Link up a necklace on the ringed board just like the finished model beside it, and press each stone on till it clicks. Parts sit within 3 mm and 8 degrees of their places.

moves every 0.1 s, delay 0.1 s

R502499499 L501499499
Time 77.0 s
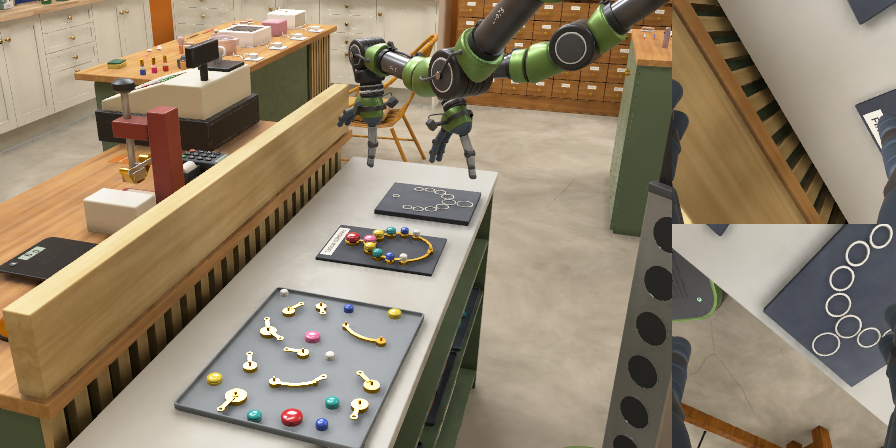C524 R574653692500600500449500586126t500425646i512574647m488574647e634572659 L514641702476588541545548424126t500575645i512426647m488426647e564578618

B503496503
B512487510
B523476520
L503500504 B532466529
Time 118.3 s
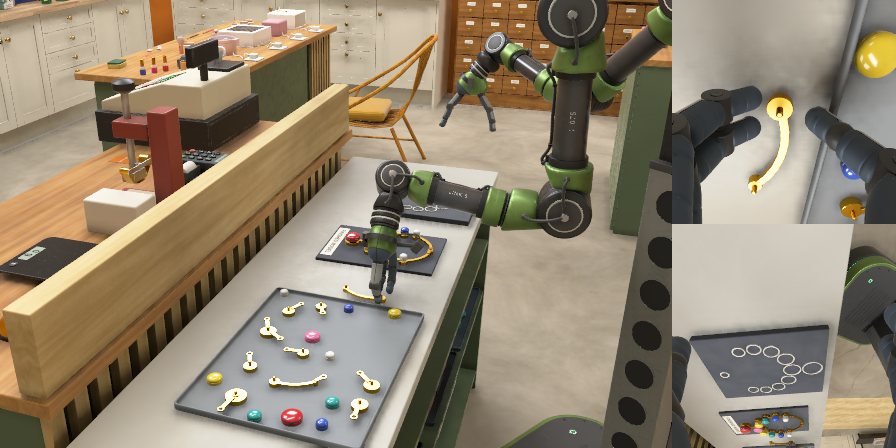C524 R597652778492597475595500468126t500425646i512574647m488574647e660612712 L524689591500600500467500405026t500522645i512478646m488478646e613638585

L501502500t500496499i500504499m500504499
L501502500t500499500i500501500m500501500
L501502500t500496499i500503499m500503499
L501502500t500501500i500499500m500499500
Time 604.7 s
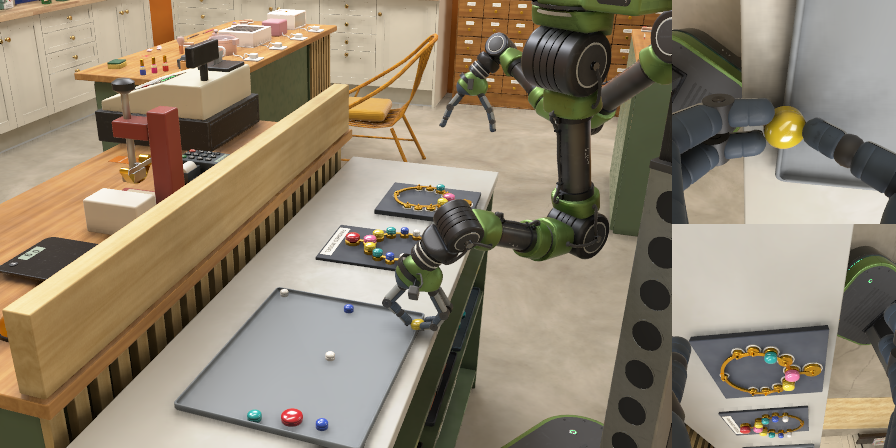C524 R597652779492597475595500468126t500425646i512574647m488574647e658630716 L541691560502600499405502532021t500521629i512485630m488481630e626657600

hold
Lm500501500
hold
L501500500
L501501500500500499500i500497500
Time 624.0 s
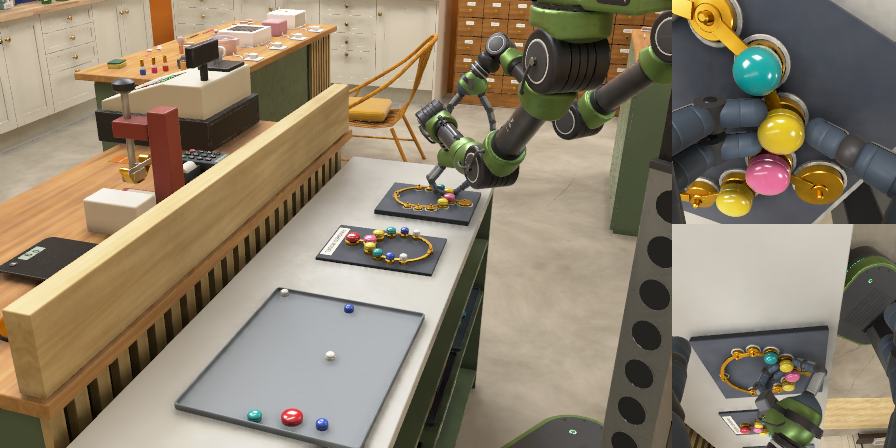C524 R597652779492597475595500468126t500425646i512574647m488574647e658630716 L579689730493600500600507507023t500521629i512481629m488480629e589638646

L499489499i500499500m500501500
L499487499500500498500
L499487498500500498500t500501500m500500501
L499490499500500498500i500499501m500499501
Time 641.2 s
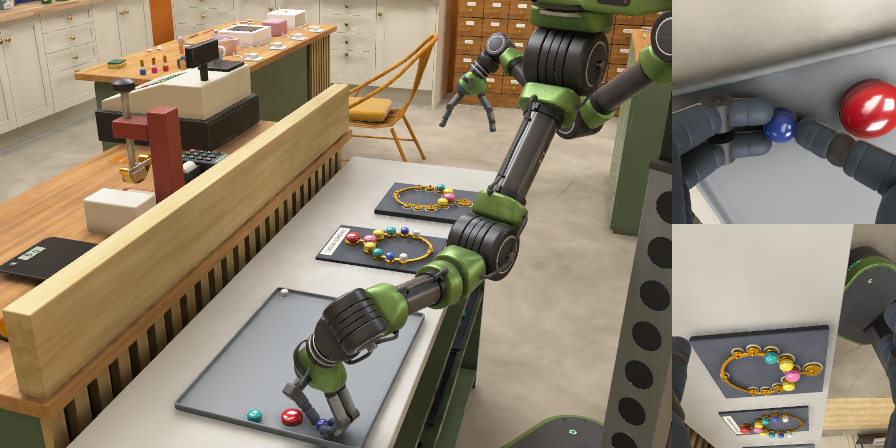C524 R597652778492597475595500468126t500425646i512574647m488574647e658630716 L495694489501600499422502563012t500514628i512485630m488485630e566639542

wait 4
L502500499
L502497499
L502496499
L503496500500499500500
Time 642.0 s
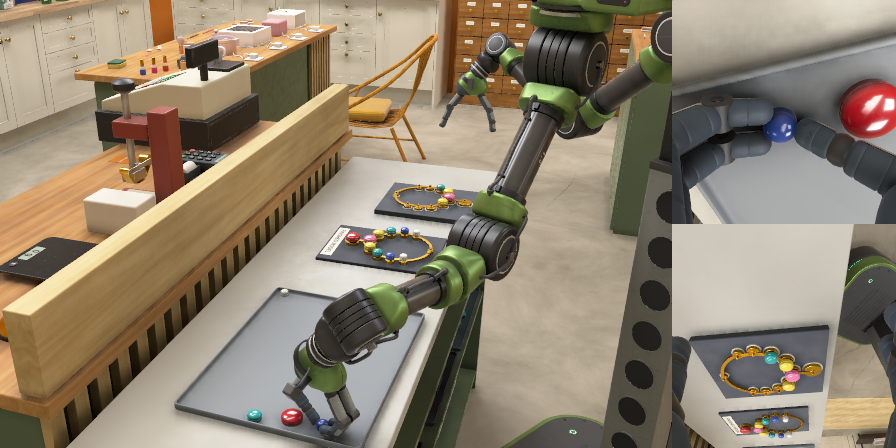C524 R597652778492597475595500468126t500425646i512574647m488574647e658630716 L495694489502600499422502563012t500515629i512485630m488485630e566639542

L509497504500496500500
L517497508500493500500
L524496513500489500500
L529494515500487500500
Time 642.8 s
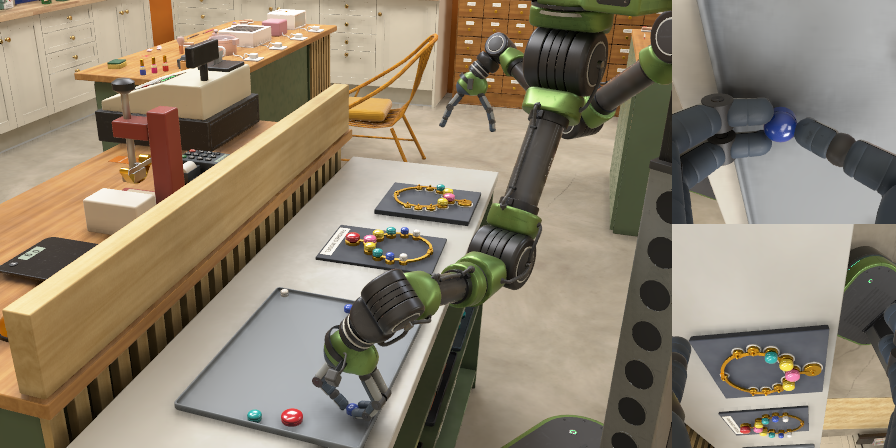C524 R597652778492597475595500468126t500425646i512574647m488574647e658630716 L510691497502600498410502543012t500515629i512485630m488486630e579650555

L530500517501490500500
L528501515501492500500
L521501511500494499500
L513500507
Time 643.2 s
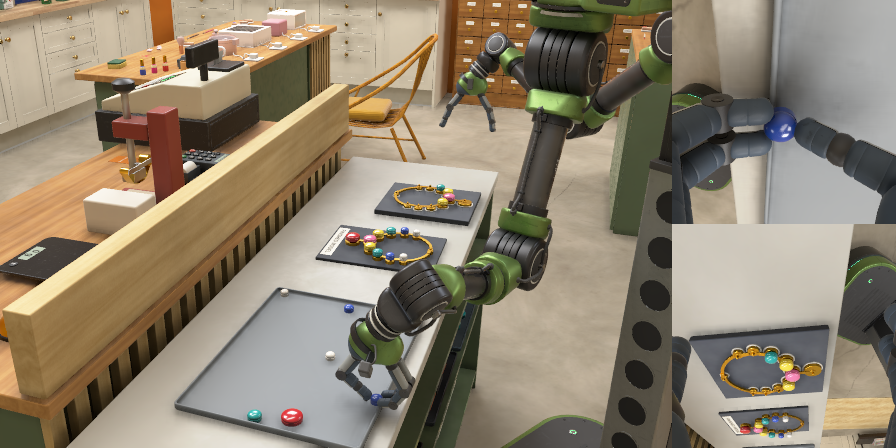C524 R597652778492597475595500468126t500425646i512574647m488574647e658630716 L519691502502600499406502533012t500515629i512485630m488486630e587655563

hold
hold
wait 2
L500499500
L499500501
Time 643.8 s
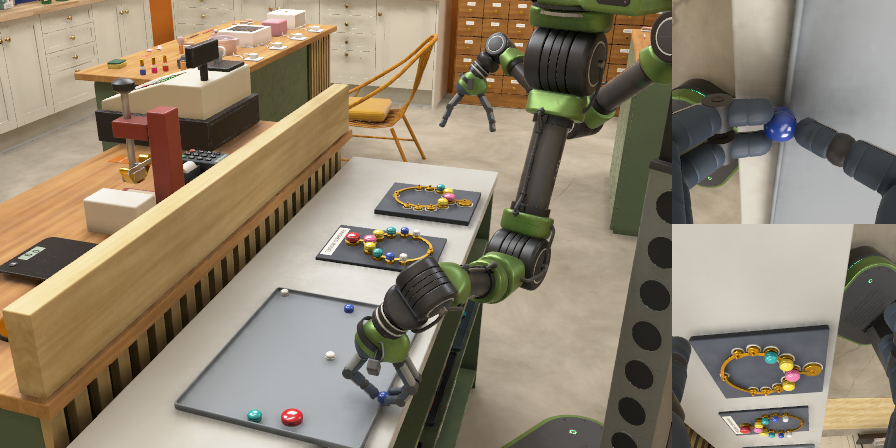C524 R597652778492597475595500468126t500425646i512574647m488574647e658630716 L520691503503600499405503532012t500515629i512485630m488486630e587655564

hold
L500501500
L501502500
hold
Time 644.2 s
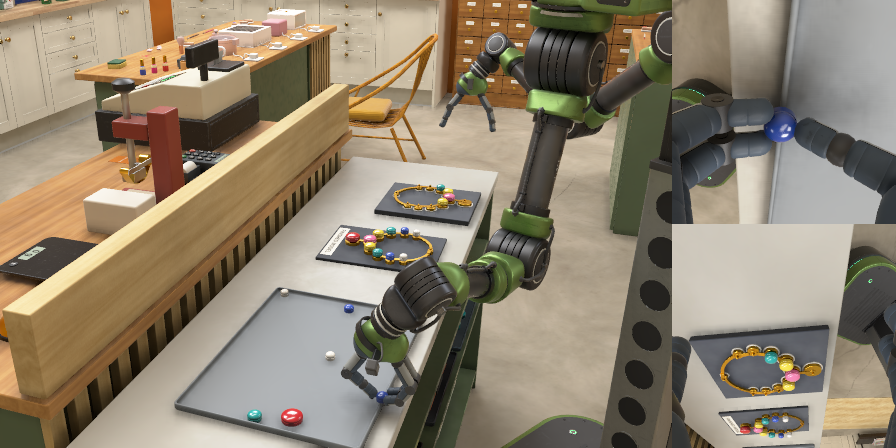C524 R597652778492597475595500468126t500425646i512574647m488574647e658630716 L520691503503600499405503532012t500515629i512485630m488486630e587655564

L501501500
L501501500
L501502500
L501499500
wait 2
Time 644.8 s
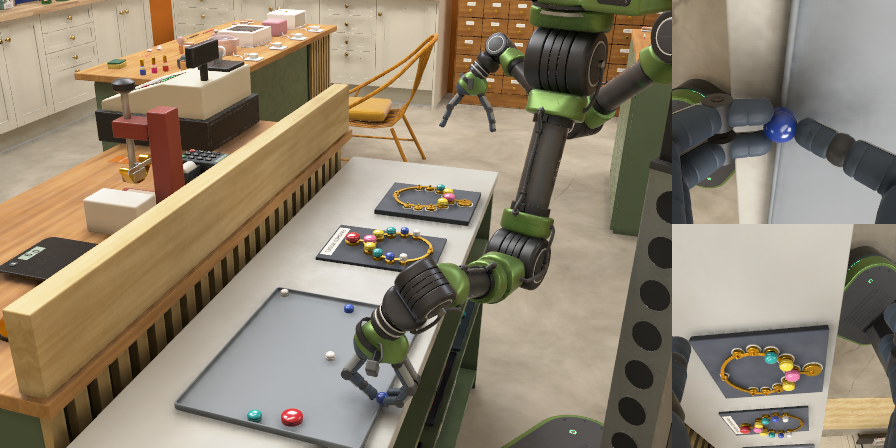C524 R597652778492597475595500468126t500425646i512574647m488574647e658630716 L520692503503600499405503532012t500515629i512485630m488486630e587655564

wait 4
Lt500499500i500501500m500501500
Lt500501500i500499500m500499500
Lt500502500i500498500m500498500
hold
hold
hold
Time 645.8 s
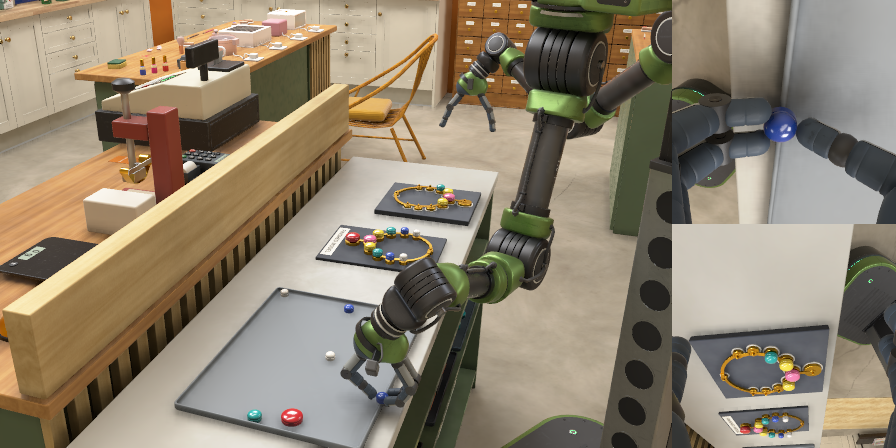C524 R597652778492597475595500468126t500425646i512574647m488574647e658630716 L520692503503600499405503532016t500517629i512483630m488484630e587655564

Lt500501500m500499500
hold
L501500499
L501501499499500499500
L501501499499500498500
L501502499499500497500
Lt500501500
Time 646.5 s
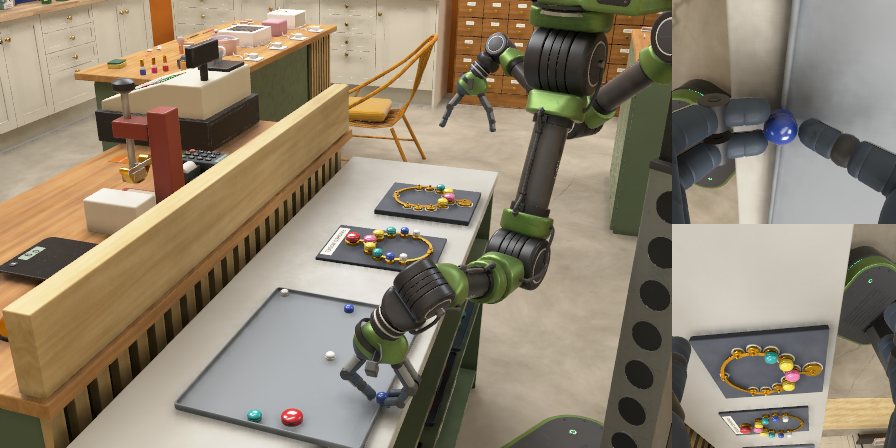C524 R597652778492597475595500468126t500425646i512574647m488574647e658630716 L520692503504600498405504532017t500518629i512483630m488483630e587655563

L501502499499500498500
hold
L501500500500500499500
hold
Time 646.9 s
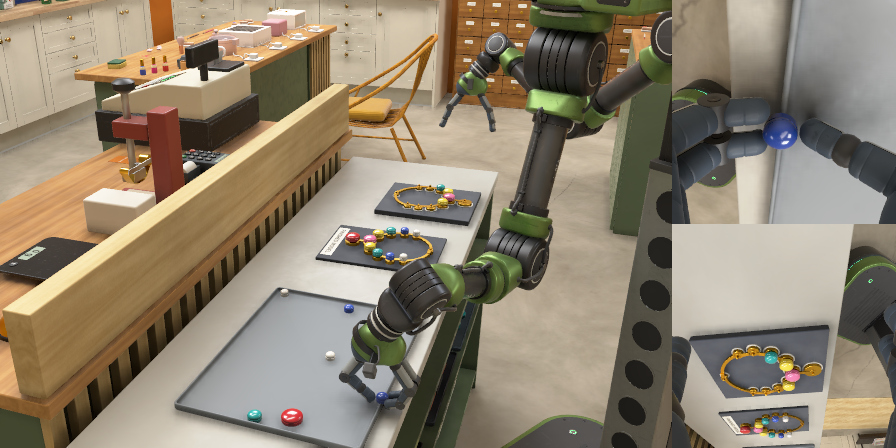C524 R597652778492597475595500468126t500425646i512574647m488574647e658630716 L520693503506600498406507532018t500519629i512483630m488483630e586655563

hold
Lt500498500i500502500m500502500
Lt500496500i500504500m500505500
hold
Lt500496500i500504500m500505500
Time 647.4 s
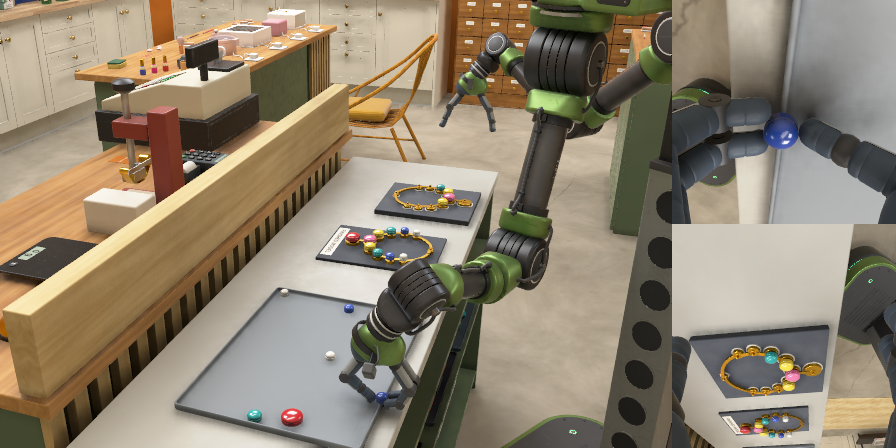C524 R597652778492597475595500468126t500425646i512574647m488574647e658630716 L520693503507600498406507532014t500517629i512485630m488485631e586655563

L501500500t500501500i500505500m500499500
Lt500498499i500501500m500501499
Lt500496498i500501499m500503498
Lt500496498i500499499m500503499
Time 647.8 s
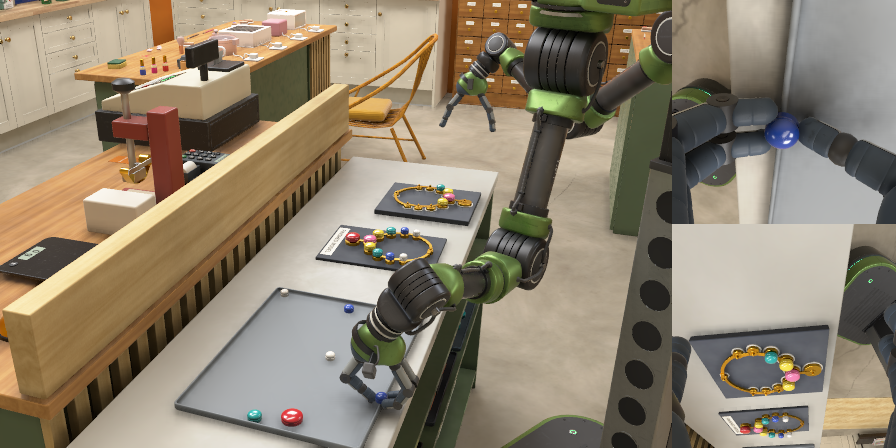C524 R597652778492597475595500468126t500425646i512574647m488574647e658630716 L520693503507600498406507532013t500517629i512487631m488486631e586655563

Li500501499
hold
Lt500498499
Lm500503499
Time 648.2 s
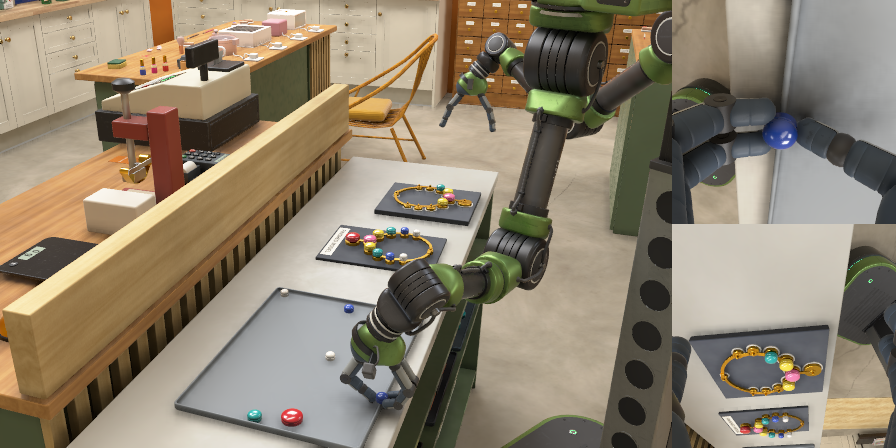C524 R597652778492597475595500468126t500425646i512574647m488574647e658630716 L520693503507600498406507532011t500515629i512487630m488486631e586655563

hold
L501498499i500502499
L501495500
L502489504
L502482510500502500500
L504481525500505500500t500497499
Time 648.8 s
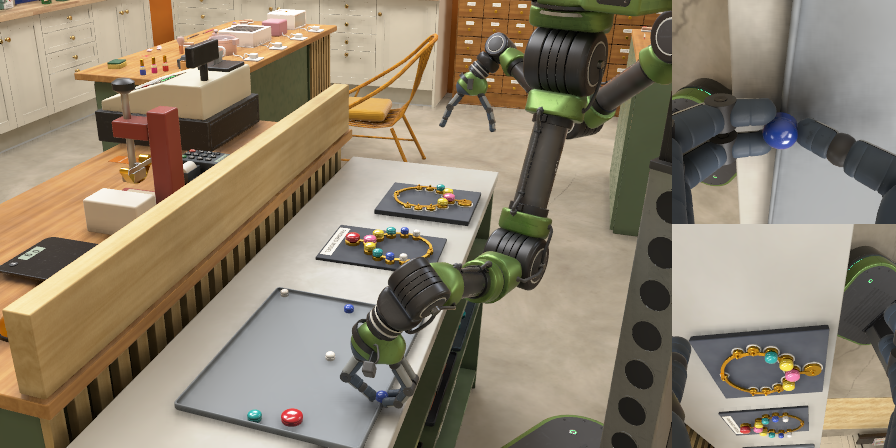C524 R597652778492597475595500468126t500425646i512574647m488574647e658630716 L520691504507600498406507532011t500515629i512487630m488486631e586655564

L505484542500509500500
L507489556500512500500
L507492562500513500500i500503499m500504498
L507493564500514500500
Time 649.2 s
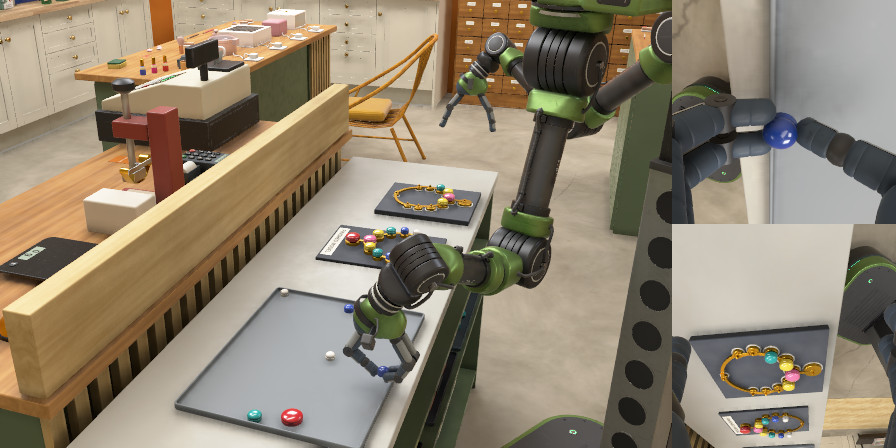C524 R597652778492597475595500468126t500425646i512574647m488574647e658630716 L522685521506600496410507544011t500515629i512487630m488486631e591658572

L507494565500514499500
L508494565501514499500
L507495565501514500500
L507495565501514500500
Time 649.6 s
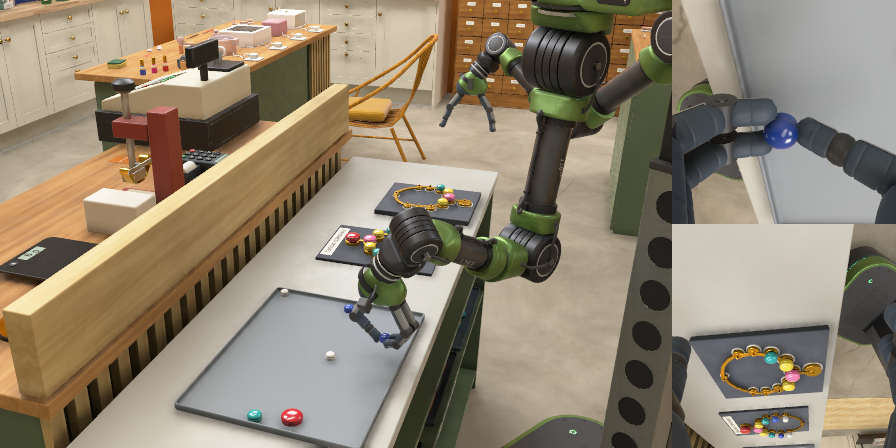C524 R597652778492597475595500468126t500425646i512574647m488574647e658630716 L524684544506600495419508558011t500515629i512487630m488487630e599660582

L507496566501514500500
L508496565501514500500
L509498564501514500500
L509498564501514500500
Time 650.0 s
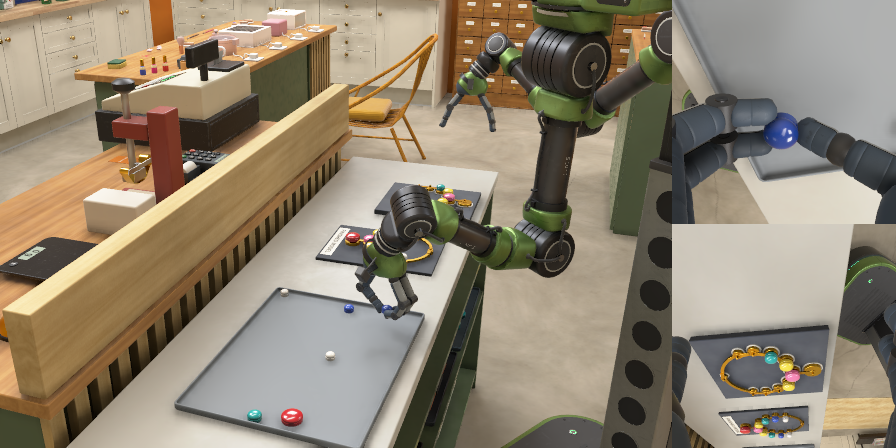C524 R597652778492597475595500468126t500425646i512574647m488574647e658630716 L526682564505600494429508570011t500515629i512487630m488487630e608660588

L508498564501514500500
L506497564501514500500
L506498564501514500500
L507498563501514500500
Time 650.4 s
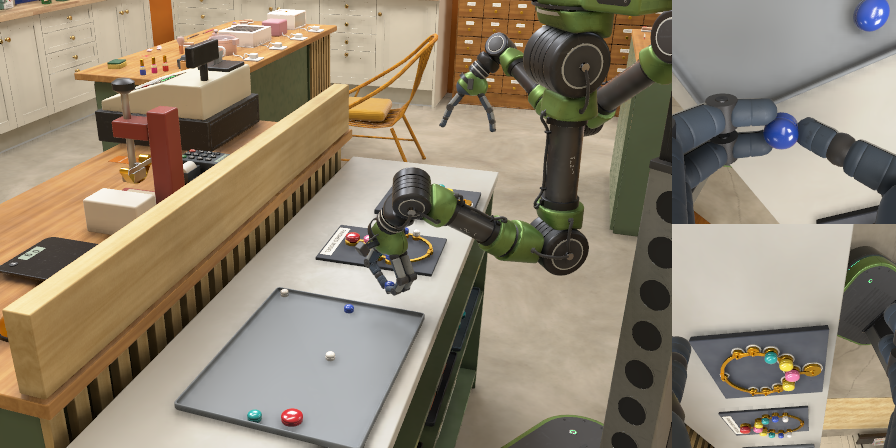C524 R597652778492597475595500468126t500425646i512574647m488574647e658630716 L528682586504600492442509581011t500515629i512487630m488487630e614660588

L508498563501514500500
L510498563501514500500
L512498564501513500500
L513498564501513500500
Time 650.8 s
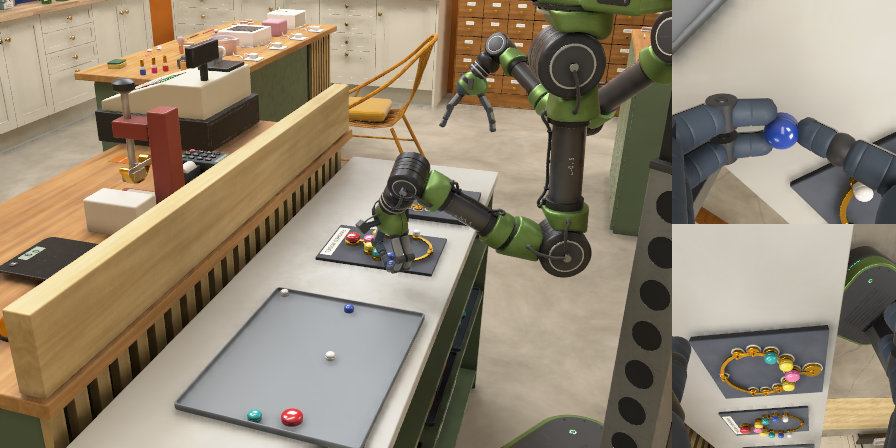C524 R597652778492597475595500468126t500425646i512574647m488574647e658630716 L531681608503600491456509589011t500515629i512487630m488487630e615660585

L514499564501513500500
L514499564501514500500
L515499564501514500500
L515499565501514500500
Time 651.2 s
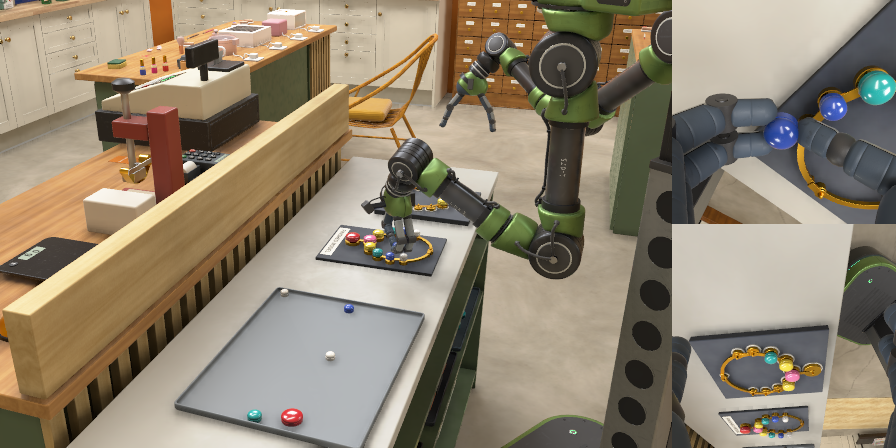C524 R597652779492597475595500468126t500425646i512574647m488574647e658630716 L536681630502600490471510595011t500515629i512487630m488487630e610660585

L516499565501513500500
L516499566501513499500
L516498565501513499500
L516498565501514499500
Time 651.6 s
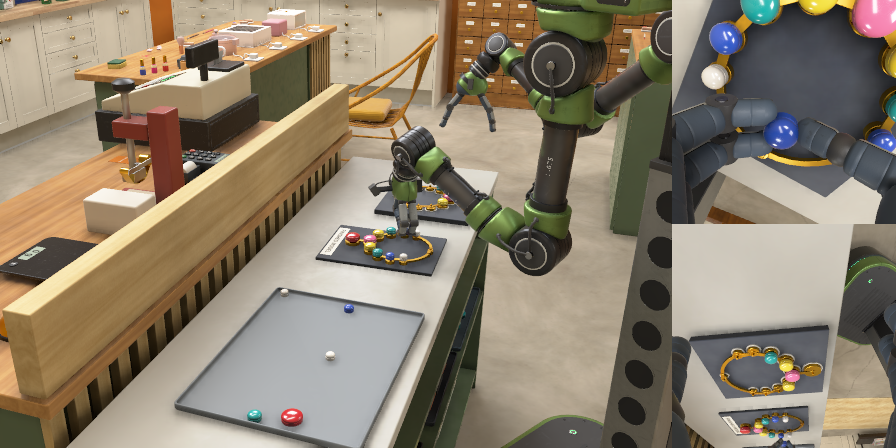C524 R597652779492597475595500468126t500425646i512574647m488574647e658630716 L541681653500599490487510599011t500515629i512487630m488487630e601660591

L516499565502514500500
L515499564502514500500
L515500563501513500500
L515499563501513500500
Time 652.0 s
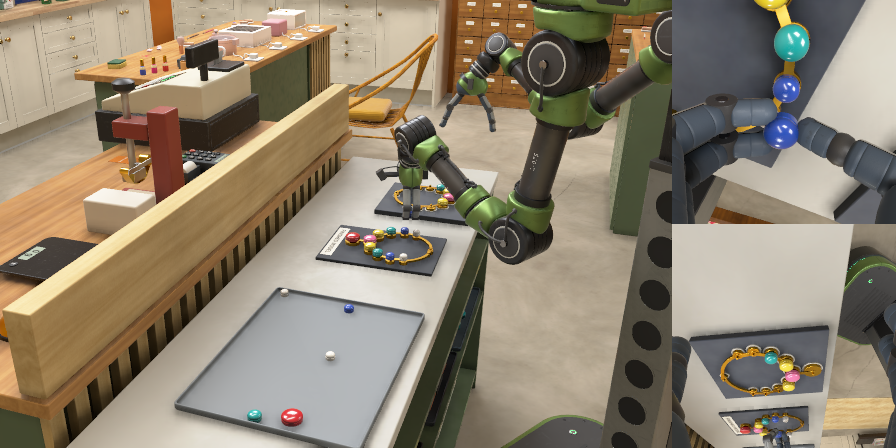C524 R597652779492597475595500468126t500425646i512574647m488574647e658630716 L547680675499600491503509599011t500515629i512487630m488487630e594658602

L516499564501513500500
L517499564501514500500
L519499563501514500500m500502499
L520499563501514500500
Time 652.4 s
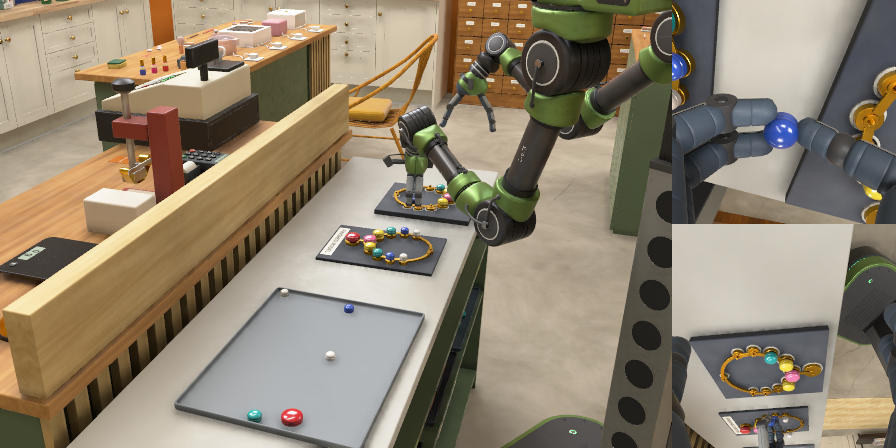C524 R597652779492597475595500468126t500425646i512574647m488574647e658630716 L552681697498600490519510598011t500515629i512487630m488487630e589654617

L521500563501513500500
L522500562501513500500
L522500561501513500500
L521500559501513500500
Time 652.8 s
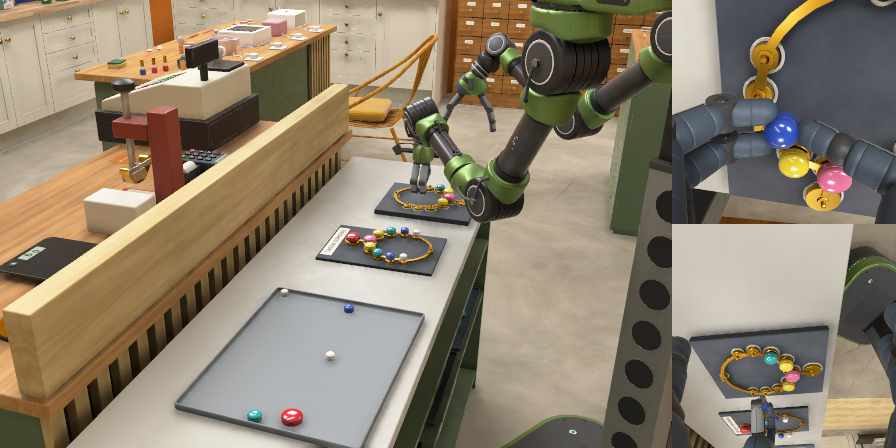C524 R597652779492597475595500468126t500425646i512574647m488574647e658630716 L559681719496599491535510593011t500515629i512487630m488487630e587646633

L520499557501513500500
L517499549501511500500
L513499540501509500500
L508500526501506500500
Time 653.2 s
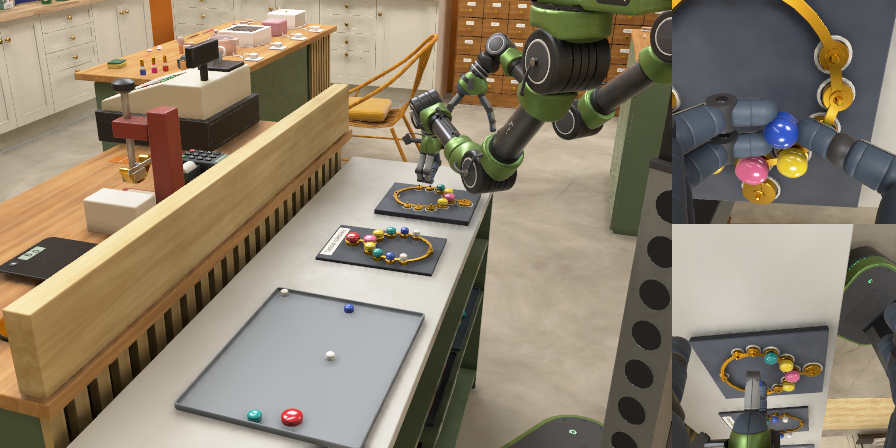C524 R597652779492597475595500468126t500425646i512574647m488574647e658630716 L566681738495599491548510587011t500515629i512487630m488487630e587636647

L504500514
L502500505i500502499
Lt500498499i500501500m500501500
L500498499
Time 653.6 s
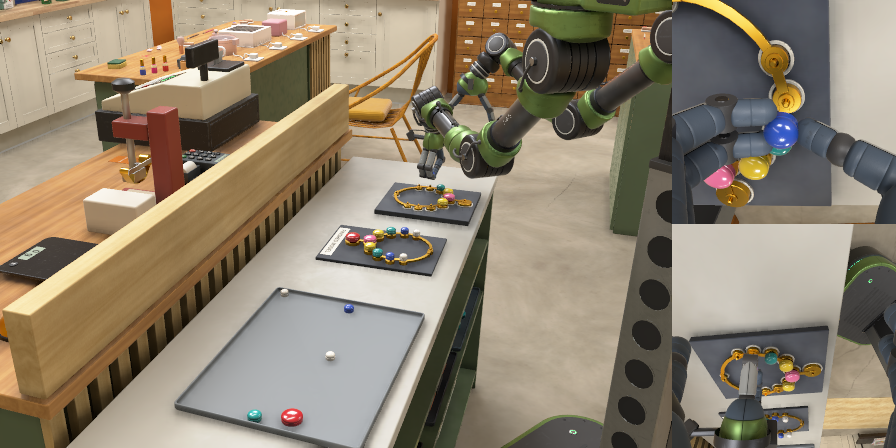C524 R597652779492597475595500468126t500425646i512574647m488574647e658630716 L568682744494599492552510585011t500515629i512487630m488487630e587633651

hold
Li500502499
hold
hold
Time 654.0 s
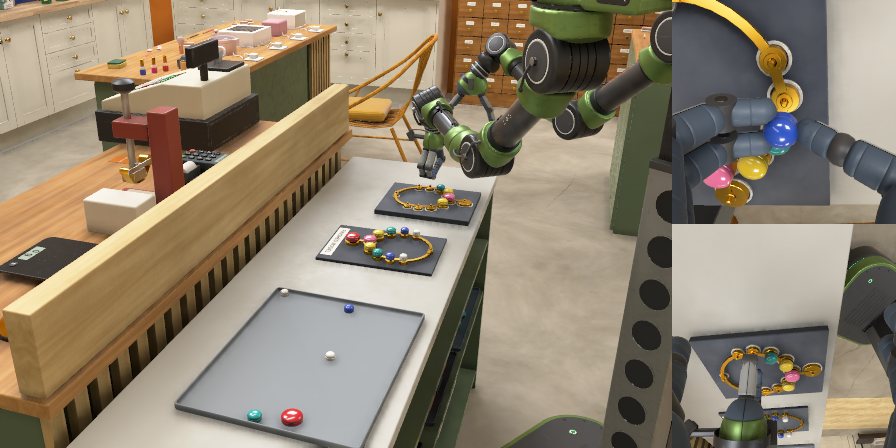C524 R597652779492597475595500468126t500425646i512574647m488574647e658630716 L568681744494600492552510585011t500515629i512487630m488486631e587633651

L499499498
L499499497
hold
hold
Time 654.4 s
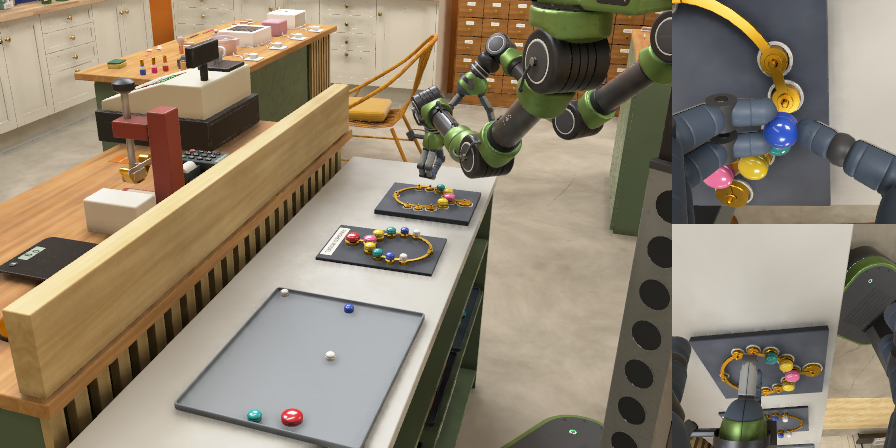C524 R597652779492597475595500468126t500425646i512574647m488574647e658630716 L567681744494600492552510585011t500515629i512487630m488486631e587633650

hold
L500501499
L499503499
L499505499
L499507498
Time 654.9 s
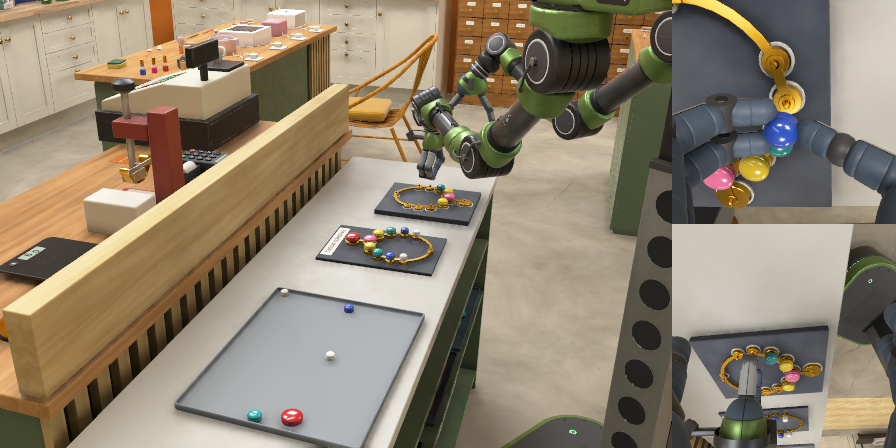C524 R597652779492597475595500468126t500425646i512574647m488574647e658630716 L567682744494600492552510585011t500515629i512487630m488486631e586633650

L499508498
L499509498
L500508499
L500506499
